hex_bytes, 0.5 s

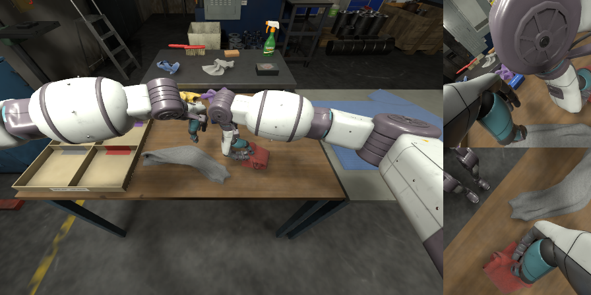R 111 553 426, 79 61 7, -61 79 -5, 5, tips 22 46 152, 30 71 154, 6 71 154. L -91 472 466, 0 100 -1, -29 -1 -96, 44, tips 22 -25 154, 30 -90 155, 6 -90 155. Base. Head 0 50. Camera 1407, 0 77 64, 100 0 0

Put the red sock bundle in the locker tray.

7F7795710800800800DD58067CA7FF8008308037FF8317FF800800800800800800A16800800800800800800800800800800800800800800
